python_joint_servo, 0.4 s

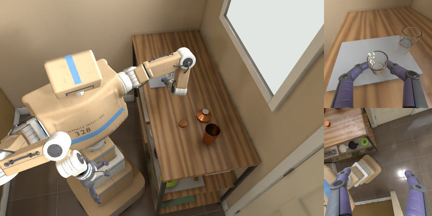R joints 135 24 -93 91 -84 40 -148, 385 -127 1216, 11 28 -95, 70 -71 -13, 126, tips 0 -74 146, 0 74 147. L joints -46 116 -26 123 -70 -16 7, -46 640 928, -65 48 -59, 60 80 1, 34, tips 0 25 146, 0 -26 146. Torso joints 524. Base. Camera 748 -218 2182, -41 42 -81, 65 76 7
right.servo_j([2.353, 0.413, -1.628, 1.595, -1.459, 0.696, -2.589])
right.gripper.move(0.126)
right.move_thumb(0.000, -0.074, 0.146)
right.move_index(0.000, 0.074, 0.147)
left.servo_j([-0.800, 2.026, -0.449, 2.150, -1.225, -0.278, 0.127])
left.gripper.move(0.034)
left.move_thumb(0.000, 0.025, 0.146)
left.move_index(0.000, -0.026, 0.146)
torso.move(0.524)
base.move(0.000, 0.000, 0.000)

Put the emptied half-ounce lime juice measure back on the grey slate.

left.servo_j([-0.802, 2.024, -0.445, 2.145, -1.226, -0.273, 0.124])
left.gripper.move(0.050)
left.move_thumb(0.000, 0.036, 0.146)
left.move_index(0.000, -0.036, 0.147)
